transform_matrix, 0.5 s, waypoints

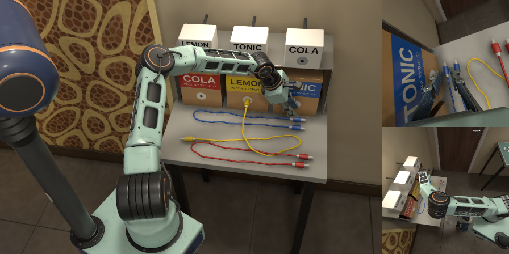R 701 -73 898, 36 -30 -88, -88 -41 -21, 28. Base. Camera -242 -425 1960, 49 44 -75, 58 -81 -10
matrix: 0.301 -0.885 0.356 0.701 -0.858 -0.414 -0.303 -0.073 0.416 -0.214 -0.884 0.898; gripper: 0.028
base: 0.000 0.000 0.000

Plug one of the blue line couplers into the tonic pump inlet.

matrix: 0.264 -0.898 0.352 0.706 -0.871 -0.379 -0.313 -0.078 0.415 -0.224 -0.882 0.886
